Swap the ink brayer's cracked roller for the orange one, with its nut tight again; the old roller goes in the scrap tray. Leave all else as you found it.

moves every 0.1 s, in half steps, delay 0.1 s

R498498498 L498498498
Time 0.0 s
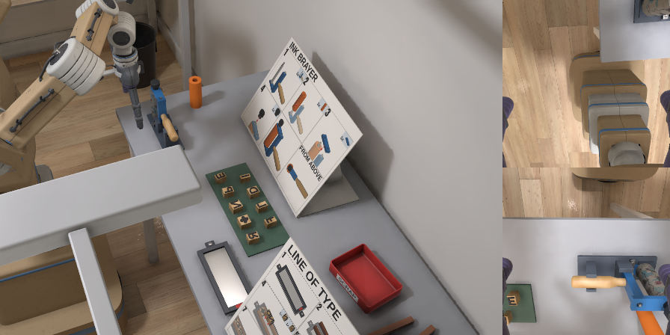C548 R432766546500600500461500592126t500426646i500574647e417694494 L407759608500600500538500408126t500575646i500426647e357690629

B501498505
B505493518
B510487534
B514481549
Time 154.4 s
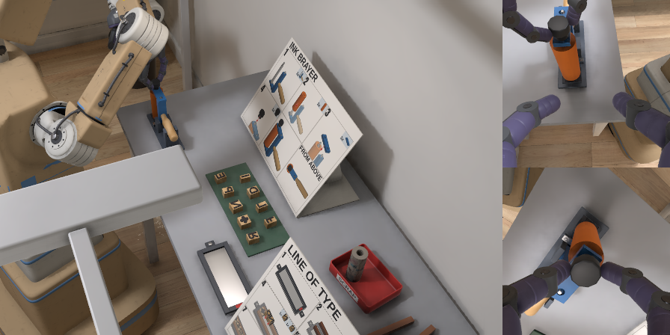C548 R441779587500600500551500586026t500478645i500521646e446699532 L423775609528571435408500460046t500532646i500469647e345705640

Rt500494500i500506500
Rt500497500
hold
R499498496500486500500
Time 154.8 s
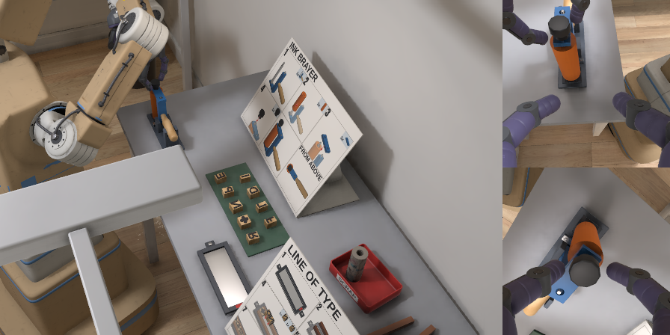C548 R441779587500600500551500586037t500473646i500526646e446699532 L423775609528571435408500460046t500532646i500469647e345705640

R499498496500462500500
R499498496500432500500
R499498496500406500500
R497498496500392500500
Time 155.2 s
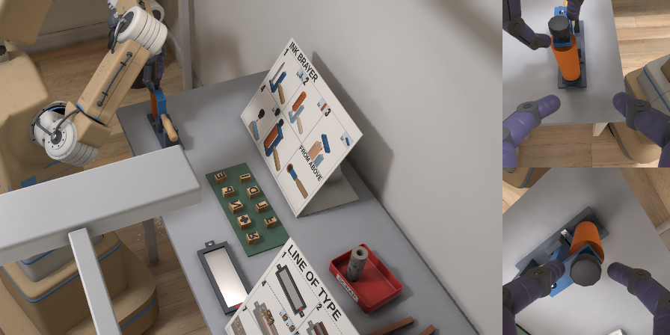C548 R441779587500600500510500600037t500473646i500527646e445698531 L423775609528571435408500460046t500532646i500469647e345705640

R497498496500388500500e483482495
R500498498500388500500e481480495
R500498498500388500500e481482497
R500498498500386500500e481486497
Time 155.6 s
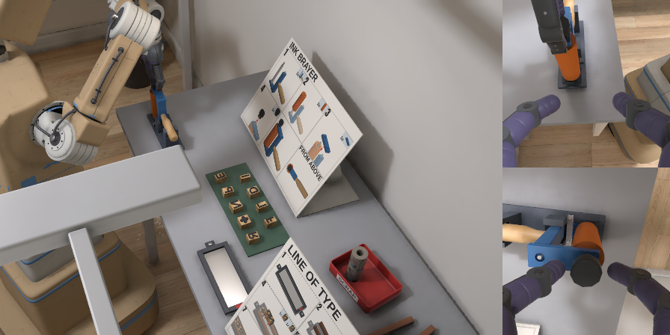C548 R441779587501600500435500576037t500473646i500527646e441694530 L423775609528571435408500460046t500532646i500469647e345705640

R499498496500388500500e481488497
R499498496500388500500e486492499
R500496498500386500500e492496501
R498496498500386500500e499502504
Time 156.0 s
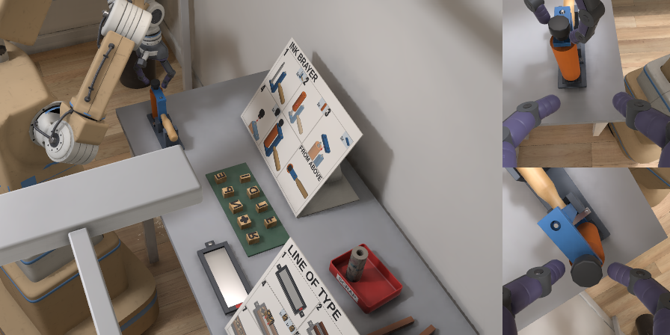C548 R441779587500600500401500516037t500473646i500527646e438691529 L423775609528571435408500460046t500532646i500469647e345705640

R500496498500388500500e501504504
R500498498500390500500e501504504
R500498498500386500500e500502502
R499498496500388500500e500502502
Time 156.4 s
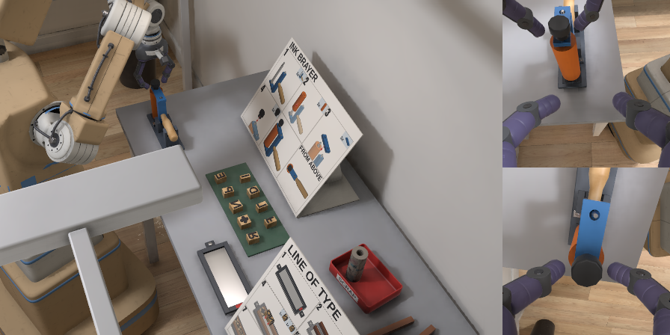C548 R441779587500600500427500432037t500473646i500527646e438691529 L423775609528571435408500460046t500532646i500469647e345705640

R497498496500388500500e498502502
R497496496500388500500e498502502
R498496498500388500500e498502502
R500496498500388500500e501504504
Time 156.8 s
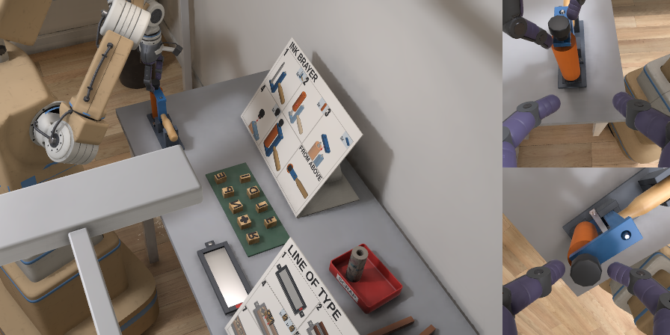C548 R441779587500600500498500400037t500473646i500527646e438691529 L423775609528571435408500460046t500532646i500469647e345705640

R500498498500388500500e501504504
R499500496500388500500e500502502
R499498496500386500500e501502504
R498498498500386500500e503504504
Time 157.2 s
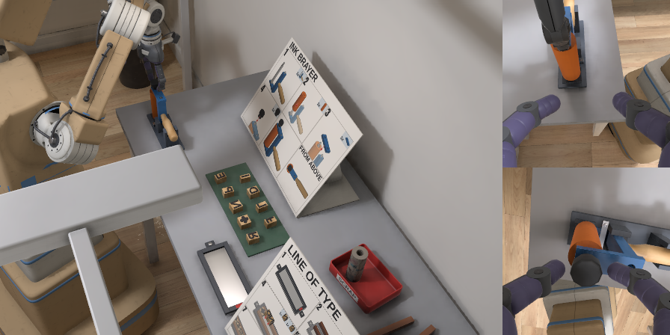C548 R441779587500600500571500429037t500473646i500527646e437691529 L423775609528571435408500460046t500532646i500469647e345705640

R498498498500388500500e501504504
R500498498500388500500e498504502
R502498498500388500500e500504502
R500498498500398500500e496500503
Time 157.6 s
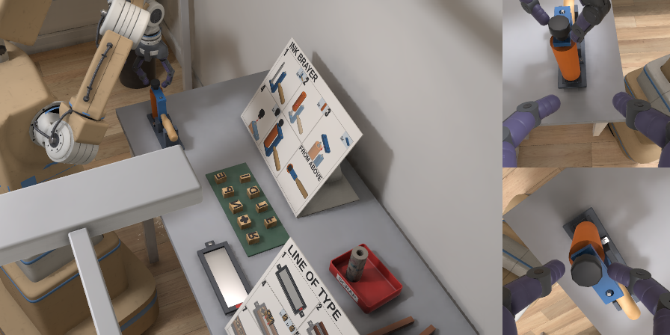C548 R441779587500600500600500502037t500473646i500527646e437691529 L423775609528571435408500460046t500532646i500469647e345705640

R499498496500416500500
R497498496500442500500
R497498496500472500500
hold
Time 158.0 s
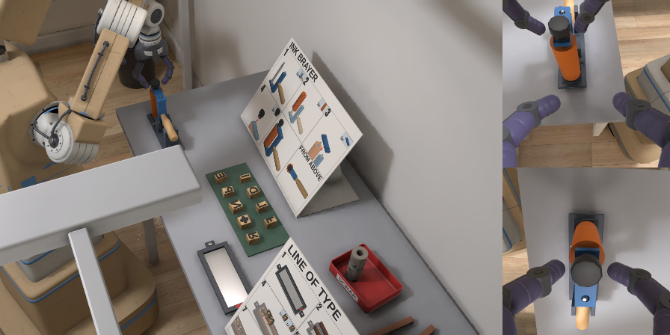C548 R441779587500600500590500543037t500473646i500527646e436690529 L423775609528571435408500460046t500532646i500469647e345705640

hold
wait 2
R500498498t500504501i500496501
hold
Rt500504500i500496500
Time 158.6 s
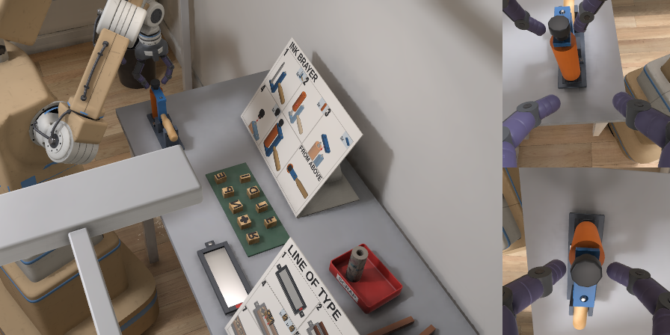C548 R441779587500600500590500544034t500475646i500525647e436690529 L423775609528571435408500460046t500532646i500469647e345705640

Rt500506500i500494500
Ri500494500
Rt500505500i500495500
Rt500507497i500490496
